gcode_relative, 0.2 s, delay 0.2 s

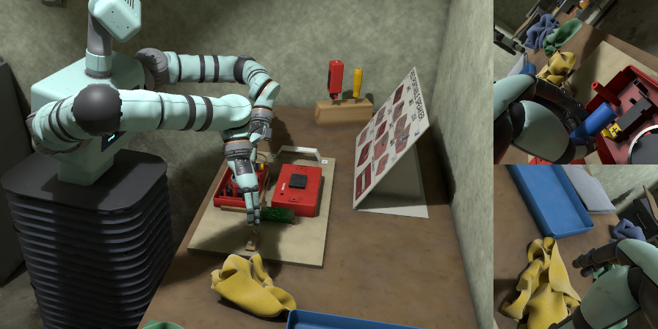R 572 -238 159, 0 0 -100, 48 -88 0, 79, tips 13 -7 104, 20 85 106, 5 85 105. L 496 36 103, 2 -12 -99, -10 99 -12, 13, tips 13 -27 104, 21 -52 105, 5 -52 105. Base. Camera 834 -1054 769, -27 82 -50, 95 30 -1

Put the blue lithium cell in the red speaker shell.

T1 G91 G1 X-0.2 Y0.1 Z0.4 A0.0 B0.0 C0.0 S79.1
T2 G91 G1 X-4.2 Y-5.3 Z-18.8 A-0.3 B-0.1 C-0.2 S0.1
